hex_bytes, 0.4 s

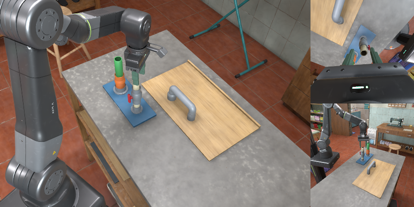R -37 752 740, 1 100 -1, -33 0 -94, 48. Base. Camera 958, 2 77 63, 100 -3 0

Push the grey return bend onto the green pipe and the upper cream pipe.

ABD6AC7AB7C49D0A7D88D800800800
